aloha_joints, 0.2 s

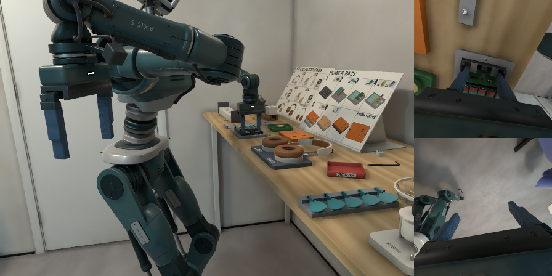R joints 88 18 72 113 84 107 48, 164 -571 1075, 0 0 -100, 0 -100 0, 110. L joints 72 92 -96 129 74 -71 -24, 289 373 878, 0 0 -100, -90 -44 0, 57. Torso joints 419. Base. Camera 499 -1011 1200, -28 93 -24, 96 27 -4
[1.260, 1.598, -1.683, 2.252, 1.299, -1.240, -0.417, 0.52, 1.539, 0.319, 1.262, 1.968, 1.473, 1.876, 0.844, 1.00, 0.419, 0.000, 0.000, 0.000]

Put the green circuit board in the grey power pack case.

[1.259, 1.589, -1.681, 2.239, 1.313, -1.253, -0.425, 0.43, 1.539, 0.319, 1.262, 1.968, 1.473, 1.876, 0.844, 1.00, 0.419, 0.000, 0.000, 0.000]
